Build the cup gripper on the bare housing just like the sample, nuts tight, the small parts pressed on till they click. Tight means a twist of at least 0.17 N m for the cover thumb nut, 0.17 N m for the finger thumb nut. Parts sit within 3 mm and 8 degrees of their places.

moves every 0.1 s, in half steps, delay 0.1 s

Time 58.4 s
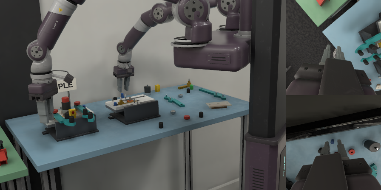C516 R463626700490598518586500550027e517527661 L411604532500600500530501595021e458493534

R496508496
R497514494
R500520497
R503518500
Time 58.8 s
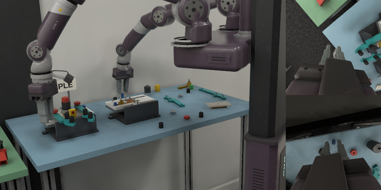C516 R462629700490598518586500550027e517532660 L411604532500600500530501595021e458493534

R504514501
hold
R503500500501500501473
hold
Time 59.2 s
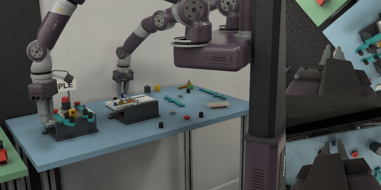C516 R462631700490598518586500550027e517535660 L411604532500600499530501595021e458493534

hold
R504498499
R504496499
R506482494500504500500
R511464486500508500500
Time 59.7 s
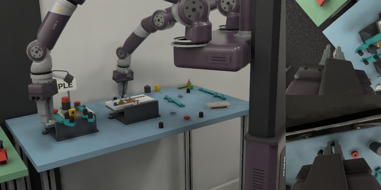C516 R462631700489598518586500550012e517534660 L411604532500600499530501595021e458493534

R524450465500516500500
R537448441497526500500
R546448419497536500500
R554454409499540499500
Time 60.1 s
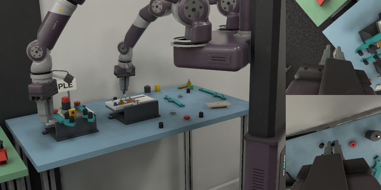C516 R467621691491598520593501537012e515512655 L411604532500600499530501595021e458493534

R556460404497544497500
R558466402497544497500
R559470401497546497500
R559478404499544499500
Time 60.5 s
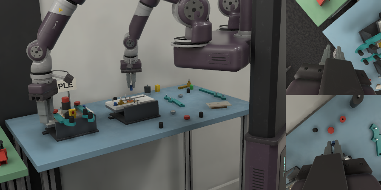C516 R477613673497598521599501510012e515500646 L411604532500600500530500595021e458493534

R556488409497542500500
R549498419497536500500
R535510442499526499500
R521516467499516499500
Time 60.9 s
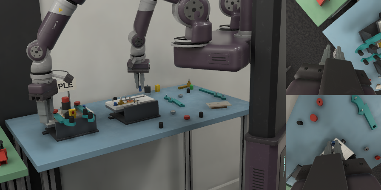C516 R489611653503598521598501479012e517493633 L411604532500600500530500595021e458493534

R511514486
hold
hold
hold
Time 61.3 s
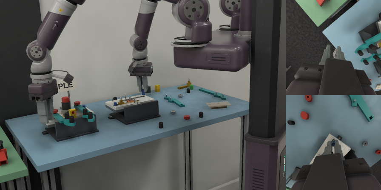C516 R490613650505598520597500474012e517494633 L411604532500600499530501595021e458493535

hold
R503502503
R503506503
R503508503
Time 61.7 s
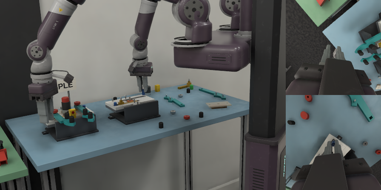C516 R491614650505598520597500474012e517495633 L411604532500600500530501595021e458493534

R503508500
R503508500
R503508500
R504510501
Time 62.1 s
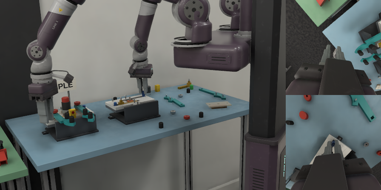C516 R490616650505598520597500474012e516497633 L411604532500600499530501595021e458493534

R504510501
R503508500
R503508500
R503510500
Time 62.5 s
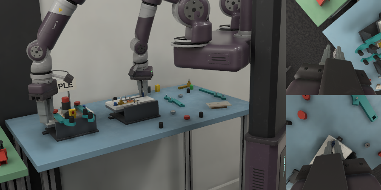C516 R490618651505598520597500474012e516498633 L411604532500600499530501595021e458493534

R503510500
R504512501
R501500501
hold
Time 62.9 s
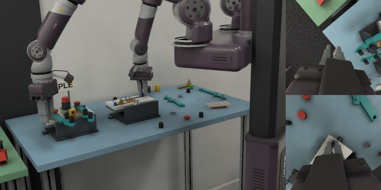C516 R490618650505598521597501475012e516499633 L412603532500600500530500595021e458493535

hold
hold
hold
hold
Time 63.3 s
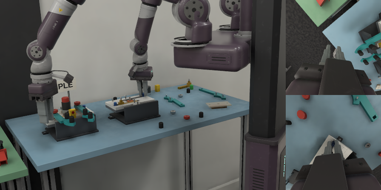C516 R490618650505598520597500474012e516499633 L411603532500600500530501595021e458493534

R504500501500500500514
R504496501500500500509
R506478506500502500500
R511460514499504501507
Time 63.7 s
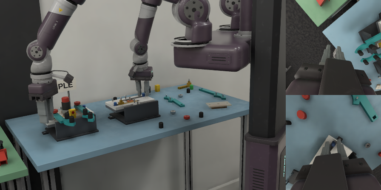C516 R491618651505598520597500474021e516497633 L411604532500600499530501595021e458493534

R533458544496510501500
R557470576496516501500
R572482600496520501500
R578490609493522501500
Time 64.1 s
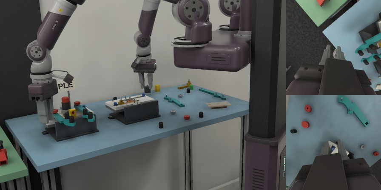C516 R498610662506598517594501466028e523490644 L411604532500600500530500595021e458493534

R578496609493522501500
R579500607496522501500
R579504607496522501500
R579504610494524503500
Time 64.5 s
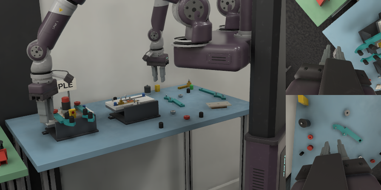C516 R512610682506599511588500453028e531489658 L411604532500600499530501595021e458493534

R579508610496524504500
R579510610497522503500
R579512610497522503500
R578512609496522504500
